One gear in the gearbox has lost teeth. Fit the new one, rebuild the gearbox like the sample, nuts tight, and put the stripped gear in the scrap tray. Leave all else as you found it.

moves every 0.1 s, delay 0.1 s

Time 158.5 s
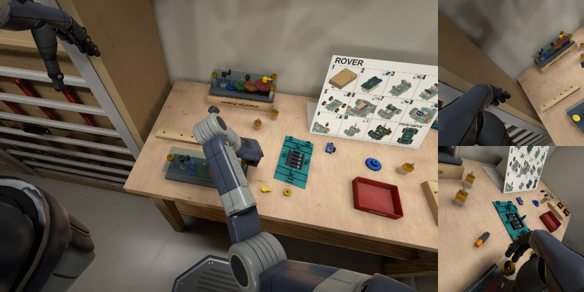C555 R521650341500600501599500515034t515522625i524572625m506571625r490540566l478539559e517616263 L427563343500600499479500402096t515512623i521394624m504394625r487393622l472396602e387575291 E512555

hold
hold
R500500499
Rt500506500i500492500m500496500
Ri500491500
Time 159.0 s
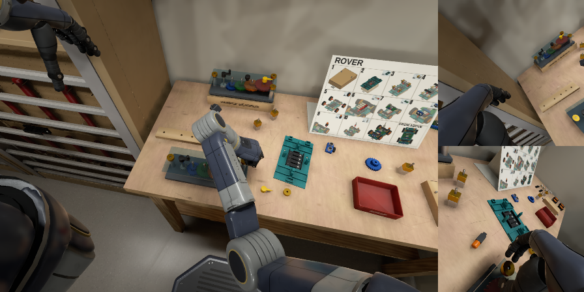C555 R521650341500600500599499514032t515523625i524570625m506570625r490540566l478539559e517616263 L426563343500600500479500402096t515512623i521394624m504394625r487393622l472396602e387575291 E512555

Rt500506500i500496500m500496500
Rt500505500i500497500m500496500
Rt500502500i500501500m500498500
Rt500505498i499497499
Rt501512496i499494498m500497498r500500497l501500498
Rt501514496m500495498
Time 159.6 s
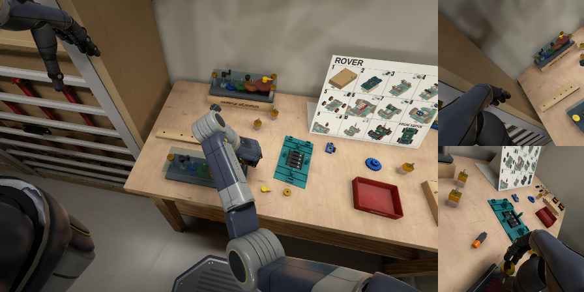C555 R520650341500600500599500514019t516529624i524563625m506565625r490540565l479539559e517616263 L426563343500600500479500402096t515512623i521394624m504394625r487393622l472396602e387575291 E512555

R501499499500496500500t500510497i499496499m500497498r500500497l501500497
R502499498500488500500t500511497i499495499m500497499r500500497
R502499498500477500500t500512497l501500498
R501499499500467500500t500514496i499494499m500496499r500500497l500500498
R501499499500461500500t500516495i499493498m500495498l500500498
